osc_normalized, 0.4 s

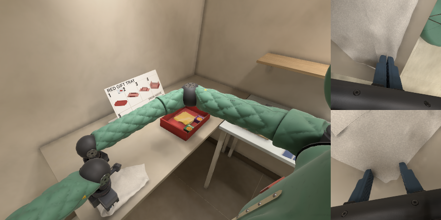R 653 297 13, 0 0 -100, -45 90 0, 50. L 497 312 48, 0 0 -100, -97 -26 0, 2. Base. Camera 150 326 701, 64 -50 -58, -60 -80 3

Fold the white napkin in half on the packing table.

[0.000, 0.003, -0.002, -0.004, 0.002, 0.000, 0.27, 0.000, 0.000, 0.000, 0.000, 0.000, 0.000, 0.94, 0.000, 0.000, 0.000]
